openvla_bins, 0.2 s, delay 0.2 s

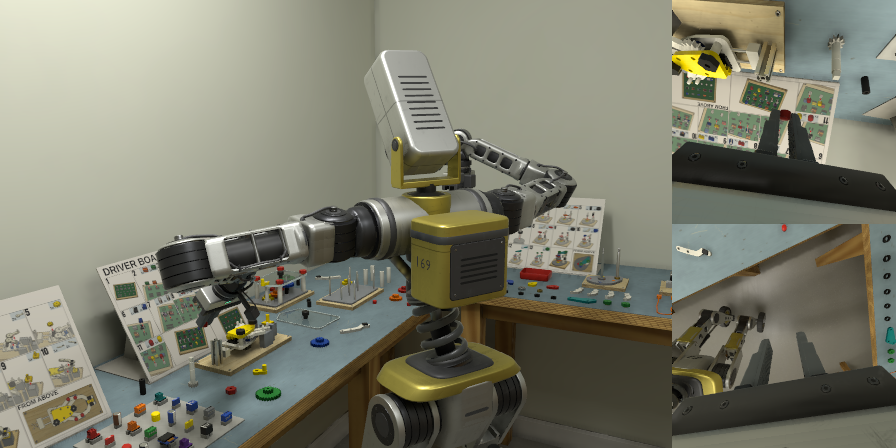R 348 -29 1754, 2 98 19, 62 -16 77, 33. L -310 228 1457, -49 66 57, -65 16 -74, 13. Base. Camera 629, -2 -98 -19

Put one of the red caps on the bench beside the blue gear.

128 128 128 128 128 128 76 156 121 156 128 128 128 0 128 128 128
